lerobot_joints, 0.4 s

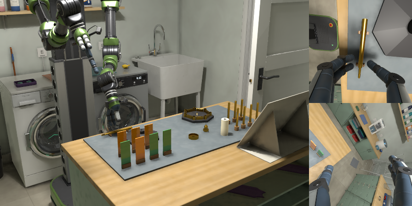R joints 2 51 74 15 -107 23, 845 -225 1328, 80 -4 -59, 53 -42 74, 126, tips 0 -75 146, 12 74 147, -12 74 147. L joints -30 15 70 -25 -51 -140, 560 -16 915, 0 0 -100, 100 0 0, 30, tips 0 24 145, 12 -23 146, -12 -23 146. Torso joints 821. Base. Camera 2022 -680 1573, -80 50 -32, 53 85 -2
{"right_j1.pos": 2.3, "right_j2.pos": 50.6, "right_j3.pos": 73.6, "right_j4.pos": 15.1, "right_j5.pos": -107.3, "right_j6.pos": 23.0, "right_grip.pos": 100, "right_thumb_x.pos": 0.0, "right_thumb_y.pos": -74.9, "right_thumb_z.pos": 145.6, "right_index_x.pos": 11.5, "right_index_y.pos": 73.7, "right_index_z.pos": 146.7, "right_middle_x.pos": -11.5, "right_middle_y.pos": 73.7, "right_middle_z.pos": 146.7, "left_j1.pos": -30.3, "left_j2.pos": 14.7, "left_j3.pos": 69.7, "left_j4.pos": -24.7, "left_j5.pos": -51.0, "left_j6.pos": -139.9, "left_grip.pos": 23, "left_thumb_x.pos": 0.0, "left_thumb_y.pos": 24.0, "left_thumb_z.pos": 145.5, "left_index_x.pos": 11.5, "left_index_y.pos": -22.7, "left_index_z.pos": 146.2, "left_middle_x.pos": -11.5, "left_middle_y.pos": -22.7, "left_middle_z.pos": 146.2, "t1.pos": 821.4, "forward.pos": 0.0, "left.pos": 0.0, "turn_left.pos": 0.0}

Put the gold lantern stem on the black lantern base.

{"right_j1.pos": 2.2, "right_j2.pos": 50.6, "right_j3.pos": 73.5, "right_j4.pos": 15.0, "right_j5.pos": -107.3, "right_j6.pos": 23.0, "right_grip.pos": 100, "right_thumb_x.pos": 0.0, "right_thumb_y.pos": -74.8, "right_thumb_z.pos": 145.6, "right_index_x.pos": 11.5, "right_index_y.pos": 73.6, "right_index_z.pos": 146.8, "right_middle_x.pos": -11.5, "right_middle_y.pos": 73.6, "right_middle_z.pos": 146.8, "left_j1.pos": -30.3, "left_j2.pos": 16.5, "left_j3.pos": 61.7, "left_j4.pos": -27.1, "left_j5.pos": -45.4, "left_j6.pos": -136.1, "left_grip.pos": 24, "left_thumb_x.pos": 0.0, "left_thumb_y.pos": 24.2, "left_thumb_z.pos": 145.6, "left_index_x.pos": 11.5, "left_index_y.pos": -23.1, "left_index_z.pos": 146.3, "left_middle_x.pos": -11.5, "left_middle_y.pos": -23.1, "left_middle_z.pos": 146.3, "t1.pos": 821.4, "forward.pos": 0.1, "left.pos": 0.1, "turn_left.pos": 0.0}
